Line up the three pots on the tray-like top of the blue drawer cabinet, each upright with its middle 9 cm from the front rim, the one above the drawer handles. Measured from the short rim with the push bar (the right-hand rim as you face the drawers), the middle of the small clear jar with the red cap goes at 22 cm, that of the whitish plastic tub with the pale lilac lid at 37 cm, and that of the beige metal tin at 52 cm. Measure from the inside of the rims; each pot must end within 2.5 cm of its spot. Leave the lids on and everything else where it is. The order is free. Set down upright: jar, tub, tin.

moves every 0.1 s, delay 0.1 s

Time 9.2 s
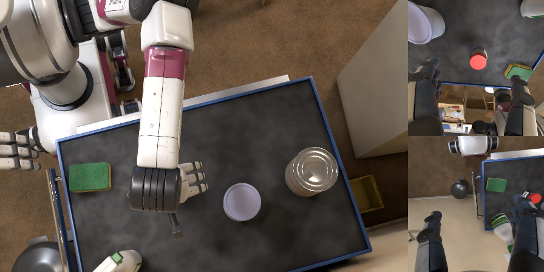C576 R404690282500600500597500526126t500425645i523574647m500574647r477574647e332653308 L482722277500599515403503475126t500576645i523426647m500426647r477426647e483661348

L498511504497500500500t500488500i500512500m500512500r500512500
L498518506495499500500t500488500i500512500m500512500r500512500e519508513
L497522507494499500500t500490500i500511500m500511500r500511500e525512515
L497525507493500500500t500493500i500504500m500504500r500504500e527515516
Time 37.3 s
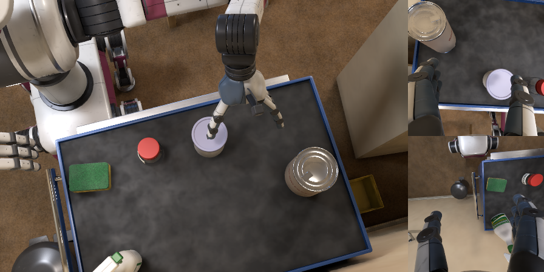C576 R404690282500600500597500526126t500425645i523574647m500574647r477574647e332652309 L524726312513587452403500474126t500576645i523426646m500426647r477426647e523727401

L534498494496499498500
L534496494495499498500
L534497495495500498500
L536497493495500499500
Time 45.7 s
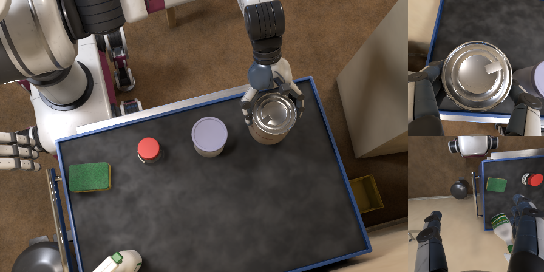C576 R404691282500600500597500526126t500425645i523574647m500574647r477574647e332651309 L540741323518579441404502473093t500557645i523448647m500446647r477450647e515745419

hold
hold
L500499500
L500500500
L500501500
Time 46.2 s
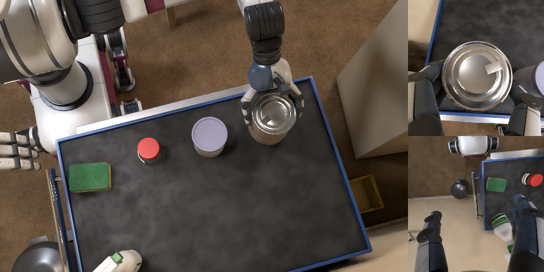C576 R404690282500600500597500526126t500425645i523574647m500574647r477574647e332651309 L540742323518579441404501473093t500557645i523448647m500446647r477450647e515745419

L499501500
L499501500
hold
L500500500
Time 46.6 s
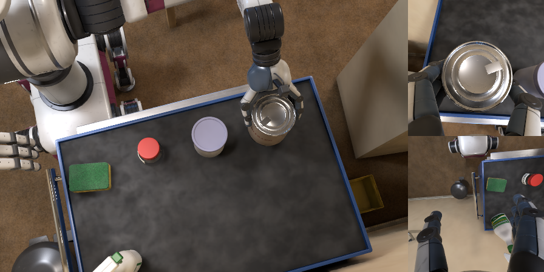C576 R404690282500600500597500526126t500425645i523574647m500574647r477574647e332651309 L540743323518579441404502473093t500557645i523448647m500446647r477450647e514746419

L500501500
L500502500
L499501500
L499502500
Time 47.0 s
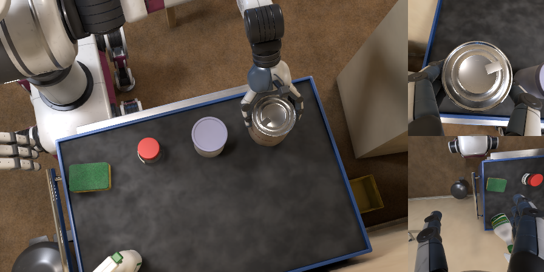C576 R404690282500600500597500526126t500425645i523574647m500574647r477574647e332651309 L540744323518579441404501473093t500556645i523448647m500446647r477450646e514746419

L499503500
L500498500
hold
hold
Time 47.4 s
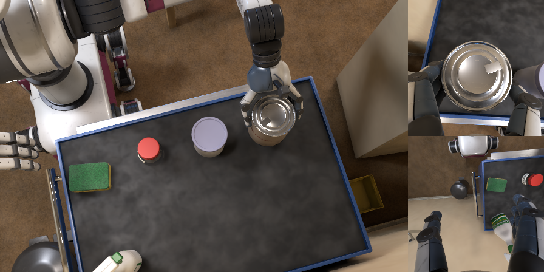C576 R404691282500600500597500526126t500425645i523574647m500574647r477574647e332651309 L540744323517579441404501473093t500556645i523448647m500446647r477450646e514746419

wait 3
L499500500t500484500i500508500m500508500r500509500
Lt500497500i500501500m500501500r500502500
Lt500501500i500499500m500499500r500499500
Lt500502500i500498500m500498500r500498500
Lt500503500i500497500m500497500r500497500
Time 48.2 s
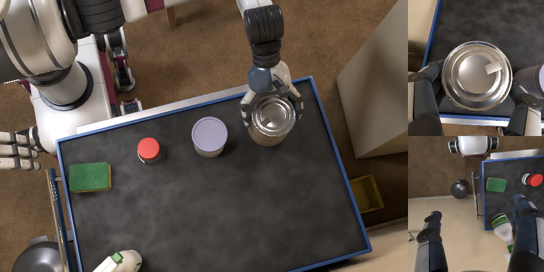C576 R404690282500600500597500526126t500425645i523574647m500574647r477574647e332651309 L540744323518579441404501473097t500558645i523446647m500444647r477448646e514746419

Lt500506500i500494500m500494500r500492500
Lt500512500i500488500m500487500r500484500
Lt500516500i500483500m500489501r500481500
Lt500512500r500487500
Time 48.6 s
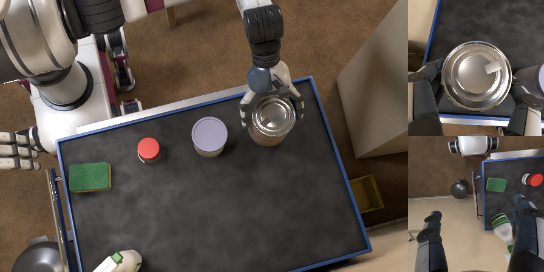C576 R404690282500600500597500526126t500425645i523574647m500574647r477574647e332651309 L540744323518579441404502473114t500566645i523438647m500435647r477437647e514746419

Li500492500m500494500r500493500
Lt500503500
hold
hold
hold
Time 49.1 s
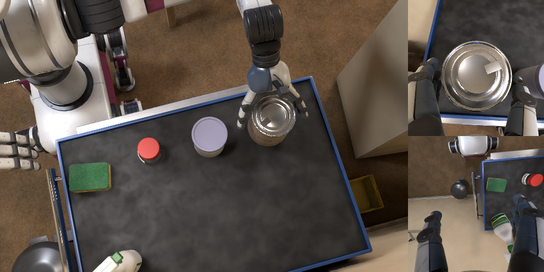C576 R404690282500600500597500526126t500425645i523574647m500574647r477574647e332651309 L540744323518579441404502473126t500576645i523426647m500426647r477426647e514746419

Re501506498 L500493503
L499485506e503497498
L498478508500501500500
L497472512
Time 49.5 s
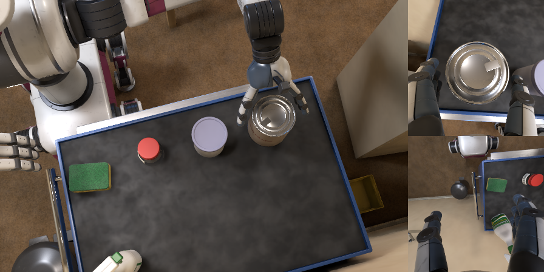C576 R404691282500600500597500526126t500425645i523574647m500574647r477574647e332653308 L540740324518579441404502473126t500576645i523426647m500426647r477426647e515746419

L497469516
L497471515e503486498
L497471511
L497468511
